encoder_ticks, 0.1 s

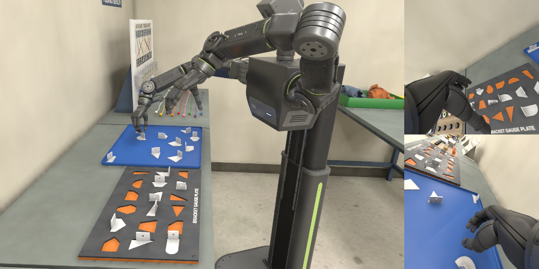R joints 93 72 -119 76 138 -46 -57, 508 -421 73, -11 13 -99, 77 63 0, 20, tips 12 23 105, 20 56 105, 5 55 105, -8 33 55, -18 33 50. L joints 141 40 -121 125 87 -66 82, 459 116 324, 0 0 -100, -100 0 0, 81, tips 13 10 103, 18 -89 104, 3 -90 105, -11 -90 102, -24 -88 86. Torso joints 761. Base. Camera 705 960 571, -32 -88 -35, -94 33 4
3112,2868,696,2914,3615,1520,1396,20,12,23,105,20,56,105,5,55,105,-8,33,55,-18,33,50,3658,2507,675,3471,3038,1291,2987,81,13,10,103,18,-89,104,3,-90,105,-11,-90,102,-24,-88,86,761,0,0,2048

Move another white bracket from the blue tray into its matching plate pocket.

3111,2901,692,2897,3619,1547,1486,20,12,23,105,20,56,105,5,56,105,-8,33,54,-18,33,49,3658,2507,675,3471,3038,1291,2987,81,13,10,103,18,-89,104,3,-90,105,-11,-90,102,-24,-88,86,761,0,0,2048
